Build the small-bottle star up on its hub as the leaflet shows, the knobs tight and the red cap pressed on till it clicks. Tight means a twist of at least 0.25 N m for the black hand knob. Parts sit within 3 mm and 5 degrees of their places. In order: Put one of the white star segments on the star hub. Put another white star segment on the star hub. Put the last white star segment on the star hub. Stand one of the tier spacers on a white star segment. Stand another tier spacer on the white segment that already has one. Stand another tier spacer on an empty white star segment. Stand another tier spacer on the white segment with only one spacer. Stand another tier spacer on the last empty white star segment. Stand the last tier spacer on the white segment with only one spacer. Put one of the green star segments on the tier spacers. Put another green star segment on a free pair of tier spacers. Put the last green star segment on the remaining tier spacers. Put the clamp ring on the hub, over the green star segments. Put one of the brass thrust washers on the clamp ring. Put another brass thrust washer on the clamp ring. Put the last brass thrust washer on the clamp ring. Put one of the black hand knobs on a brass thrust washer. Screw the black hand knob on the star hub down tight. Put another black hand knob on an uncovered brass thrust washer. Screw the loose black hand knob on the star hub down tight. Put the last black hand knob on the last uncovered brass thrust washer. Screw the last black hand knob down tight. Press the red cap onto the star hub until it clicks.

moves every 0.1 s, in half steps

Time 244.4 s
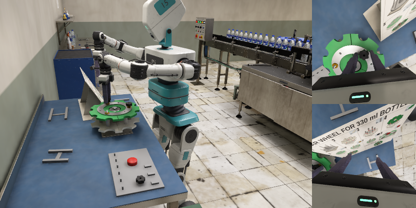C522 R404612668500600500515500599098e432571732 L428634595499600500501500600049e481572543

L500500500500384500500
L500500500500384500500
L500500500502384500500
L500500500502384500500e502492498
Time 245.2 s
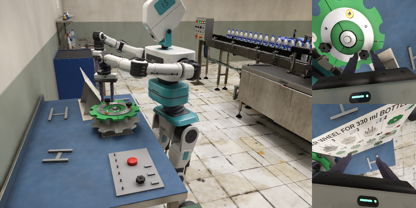C522 R404612668500600500515500599098e432572732 L428634595500600499400500498043e481569543

L500500500500496500460
L500500500500500500490
L500500500500502500490
L500500500500502500490
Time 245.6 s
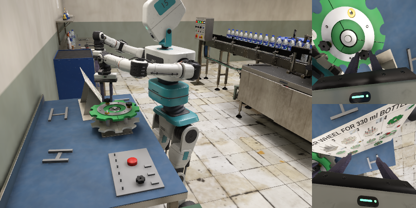C522 R404612668500600500515500599098e432572732 L428634595500600499400500497037e481569543

hold
hold
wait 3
L500500500500548500500e500498500
L500500500500596500500
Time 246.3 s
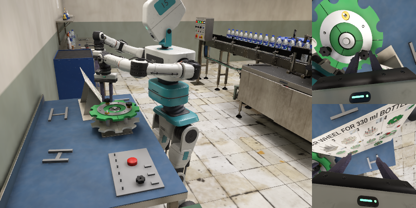C522 R404612668500600500515500599098e432571732 L428634595500600499401500511037e481569543

L500500500500614500500
L500500500500616500500e500506498
L500500500500616500500
L500500500500616500500
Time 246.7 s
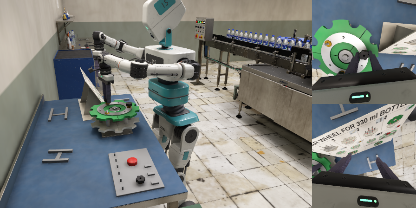C522 R404612668500600500515500599098e432571732 L427634595499600500453500588037e481571543

L500500500500616500500e500500500
L502500500500616500500
L502500500500616500500
L502500500500616500500
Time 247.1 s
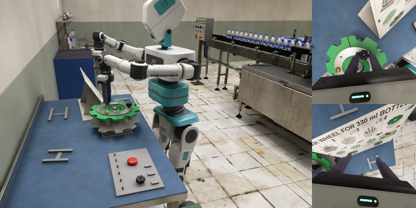C522 R404612668500600500515500599098e432572732 L427634595499600500538500593037e481572543

L502500500500616500500e498502502
L500500500500616500500
L500500500500616500500
L500500498500616500500
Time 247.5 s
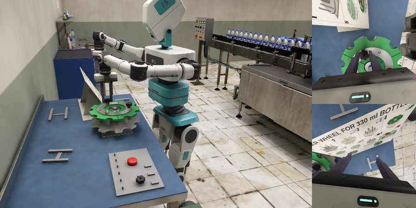C522 R404612668500600500514500599098e432571732 L428634595500600501595500531037e481573543

L500500498500616500500e500500500
L500500498500616500500
L500500498500616500500
L500500498500616500500e500502500
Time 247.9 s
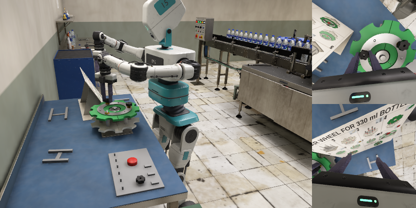C522 R404612668500600500515500599098e432571732 L428634595500600500585500447037e481574543

L500500498500616500500
L500500498500616500500
L500500500500616500500e502500498
L500500500500616500500
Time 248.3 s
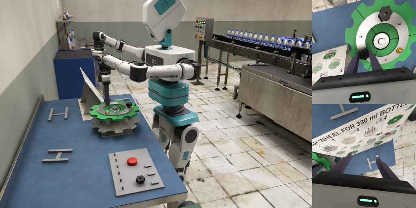C522 R404612668500600500515500599098e432571732 L428634595501600500514500401037e481574543

L500500500500616500500
L500500500500608500514
L500500500500568500512
hold
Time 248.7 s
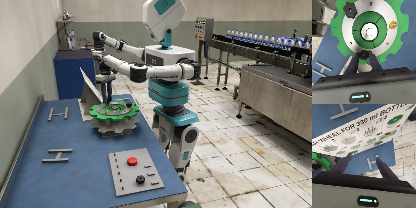C522 R404612668500600500515500599098e432571732 L428634595501600499453500412043e481575543

hold
L500500500500492500500e502490498
L500500500500452500500
L500500500500408500500
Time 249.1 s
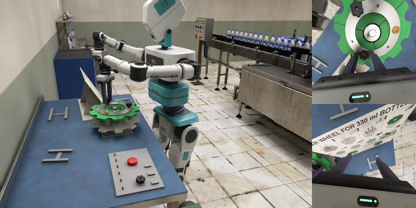C522 R404612668500600500515500599098e432572732 L428634595501600500476500403049e481574543

L500500500500388500500
L500500500500384500500e500496500
L500500500500384500500
L500500500500384500500
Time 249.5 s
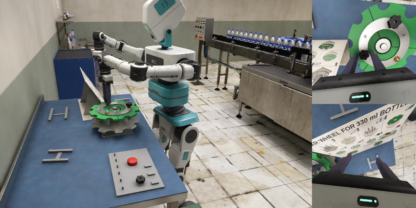C522 R404612668500600500515500599098e432572732 L428634595501600500549500413049e481574543

L500500500500384500500
L500500500500384500500e500492500
L500500500500384500500
L500500500500384500500
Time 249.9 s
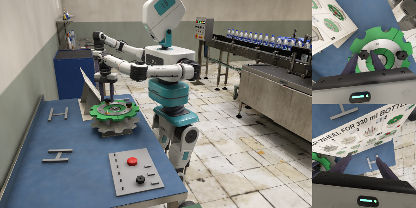C522 R404612668500600500515500599098e432572732 L428634595500600501600500493049e481573543

L500500500500384500500
L500500500500384500500e500494500
L500500500500384498500
L500500500500384498500
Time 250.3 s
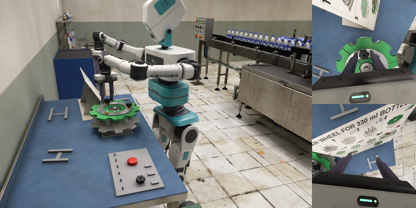C522 R404612668500600500514500599098e432571732 L428634595500600500569500572049e481573543

L500502500500384500500e502494498
L500500500500384500500
L500498500500384500500
L500500500500384500500e500490502
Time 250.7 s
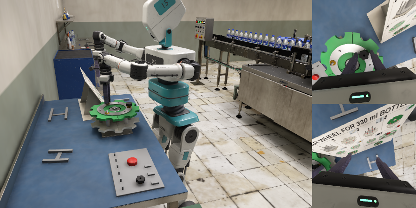C522 R404612668500600500515500599098e432572732 L428634595500600500500500600049e481572543

L500500500500386500500
L500500500500386500500
L500500500500384500500
L500500500502384500500e500494500
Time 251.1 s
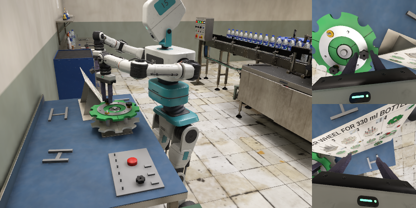C522 R404612668500600500515500599098e432572732 L428635595500600499417500556049e481571543

L500500500502384500500
L500500500500392500460
L500500500500432500460
L500500500500476500460
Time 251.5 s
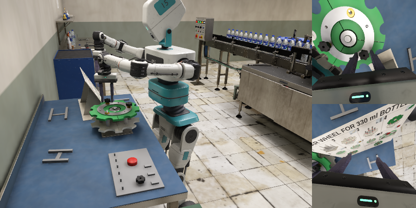C522 R404612668500600500515500599098e432572732 L428635595500600500400500497038e481570543

L500500500500496500460
L500500500500500500490
L500500500500502500490
L500500500500502500490
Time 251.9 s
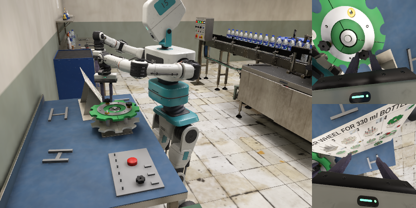C522 R404612668500600500515500599098e432572732 L428635595500600500400500497035e481570543

hold
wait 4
L500500500500548500500e502494498
L500500500500596500500
L500500500500614500500
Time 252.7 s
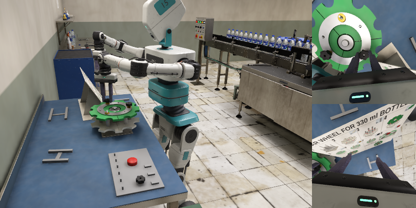C522 R404612668500600500515500599098e432571732 L428635595500600500405500531035e481570543

L500500500500616500500
L500500500500616500500e502504496
L500500500500616500500
L500500500500616500500
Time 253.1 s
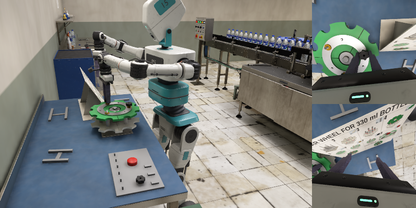C522 R404612668500600500515500599098e432571732 L428635595500600500463500593035e481571543

L500500500500616500500
L500500500500616500500e500500500
L500500500500616500500
L500500500500616500500
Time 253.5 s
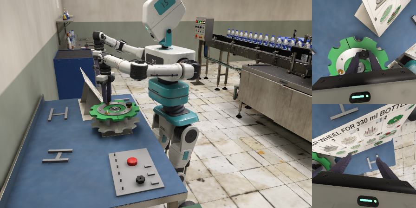C522 R404611668500600500515500599098e432571732 L428635595500600500547500588035e481572543

L500500500500616500500
L500500500500616500500e500502500
L500500500500616500500
L500500500500616500500
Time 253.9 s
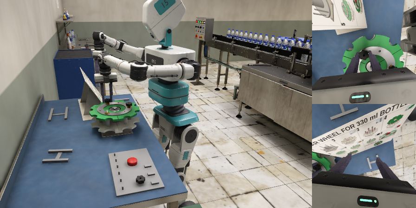C522 R404612668500600500515500599098e432571732 L428635595500600500598500521035e481573543

L500500500500616500500e502500498
L500500500500616500500
L500500500500616500500
L500500500500616500500
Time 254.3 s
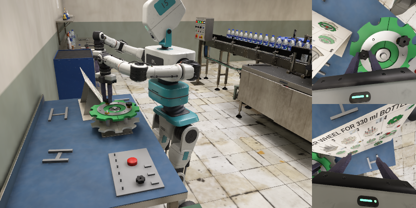C522 R404612668500600500515500599098e432572732 L428635595500600500579500438035e481574543

L500500500500616500500e500500500
L500500500500616500500
L500500500500616500500
L500500500500616500500e500502500
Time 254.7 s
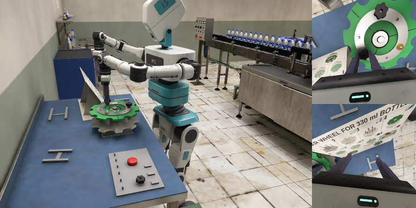C522 R404612668500600500515500599098e432571732 L428635595500600500503500400035e481575543

L500500500500608500515
L500500500500568500514
L500500500500526500500
hold
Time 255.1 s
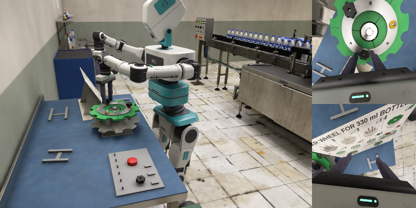C522 R404612668500600500514500599098e432571732 L428635595500600500453500412050e481575543

L500500500500492500500
L500500500500452500500e502492498
L500500500500410500500
L500500500500390500500
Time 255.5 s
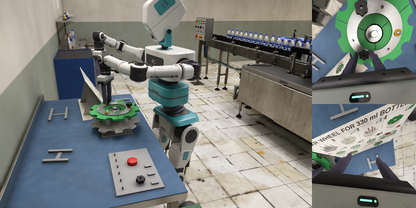C522 R404612668500600500515500599098e432572732 L428635595500600500475500403049e481574543

L500500500500386500500
L500500500500388500500e500496500
L500500500500388500500
L500500500500388500500
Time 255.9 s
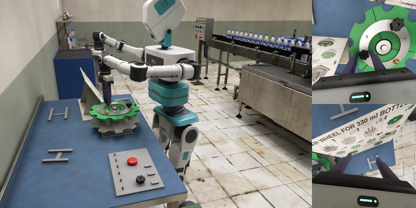C522 R404611668500600500515500599098e432571732 L428635595500600500564500424049e481574543

L500500500500388500500e500496500
L500500500500386500500
L500498500500386500500
L500500500500388500500e502492498
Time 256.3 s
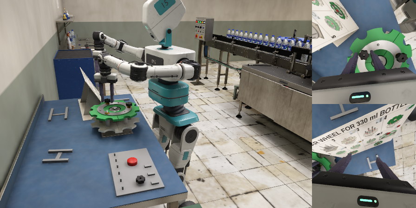C522 R404612668500600500515500599098e432571732 L428635595500600500599500488049e481574543

L500500498500388500500
L500500498500388500500
L500500500500388498500
L500500500500388498500e500496502
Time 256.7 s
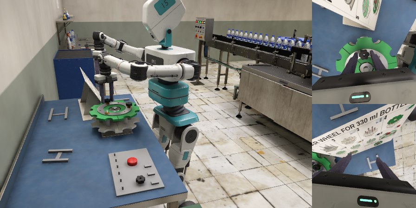C522 R404612668500600500515500599098e432572732 L428635595500600500568500574049e481573543

L500500502500388500500
L500500500500388500500
L500500500500386500500e502494498
L500500500500386500500
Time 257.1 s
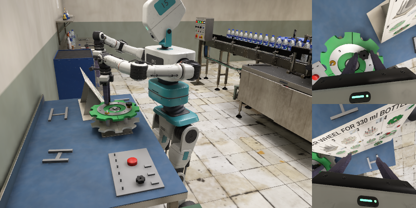C522 R404611668500600500515500599098e432572732 L428635595500600500489500599049e481572543

L500500500500388500500
L500500500500388500500e502494498
L500500500500388500500
L500500500500388500500
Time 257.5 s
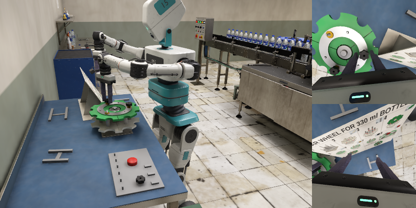C522 R404612668500600500514500599098e432571732 L427635595500600499418500558049e481571543

L502502500500388500500e500492502
L500500500500388500500
L500498500500394500460
L500500500500434500460
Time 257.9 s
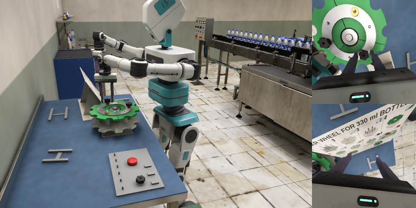C522 R404612668500600500515500599098e432572732 L428635595500600499402500479049e481570543

L500500500500476500460
hold
L500500500500500500460
hold
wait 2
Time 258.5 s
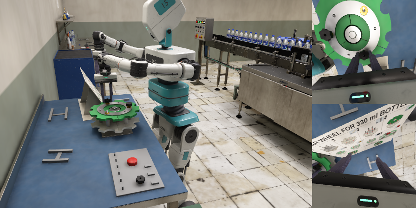C522 R404612668500600500515500599098e432572732 L428635595500600499405500469035e481570544

L500500500500550500500e505498494
L500500500502598500500
L500500500502614500500
L500500500502614500500e500504498
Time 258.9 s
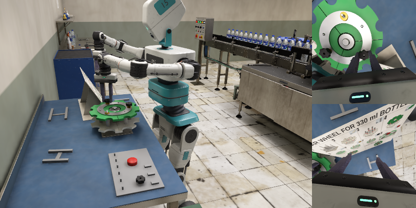C522 R404612668500600500515500599098e432571732 L428635595500600499401500515035e481570543

L500500500502614500500
L500500500502614500500
L502500500502616500500
L502500500502616500500e498504500
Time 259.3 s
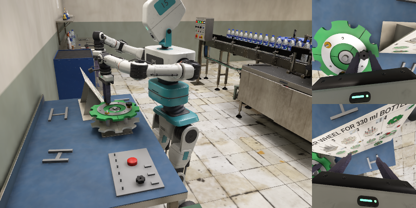C522 R404612668500600500515500599098e432572732 L427635595500600499456500590035e481572543

L502500500500616500500
L502500500500616500500
L502500500500614498500e500504500
L502500500500614498500
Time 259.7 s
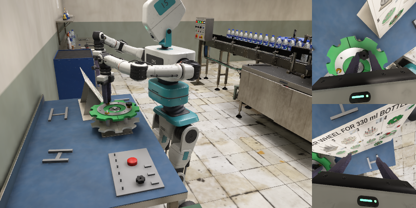C522 R404612668500600500515500599098e432572732 L427635595499600500540500592035e481573543

L502500500500616498500
L502500498500616498500e500502500
L502500498500614500500
L502500498500614500500
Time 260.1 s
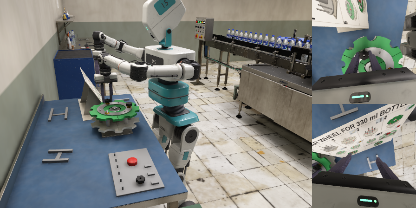C522 R404612668500600500515500599098e432571732 L428635595499600500592500539035e481573543

L500500498500616500500
L500500498500616500500e500500500
L500500498500614500500
L500500498500614500500
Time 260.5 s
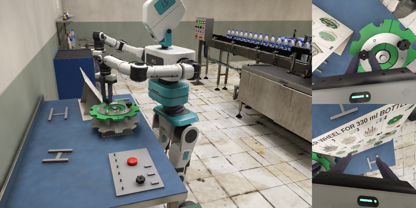C522 R404611668500600500515500599098e432571732 L428635595500600501589500455035e481574543

L500500498500604500500
L500500498500592500500e498496504
L500500498500572500500
L500500500500554500500
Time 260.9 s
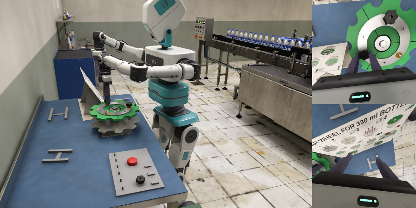C522 R404612668500600500515500599098e432572732 L428635595500600500532500405035e481574543

L500500500500538500500
L500500500500526500500
L500500500500516500500
hold
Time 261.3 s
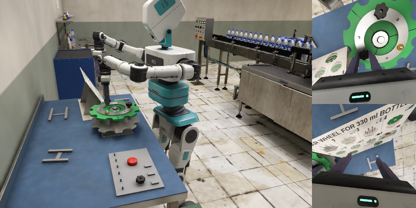C522 R404612668500600500515500599098e432572732 L428635595501600500514500401035e481575543

hold
L500500500500504500516
hold
hold
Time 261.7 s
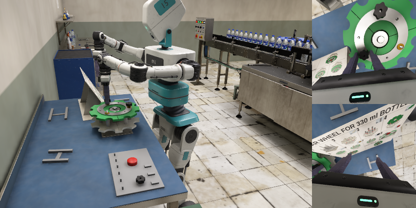C522 R404612668500600500515500599098e432572732 L428635595501600500512500401051e481575543

hold
L500496500
L500480500
L501464494500498500500
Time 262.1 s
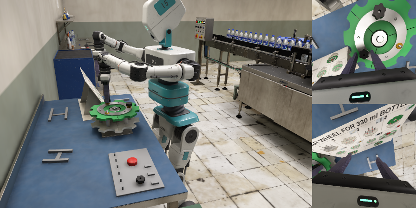C522 R404612668500600500515500599098e432572732 L428632595501600500512500401051e481574543

L511458473500490500500
L524462446500478500500
L537478415500456500500e546486426
L547494392500438500500e561492412
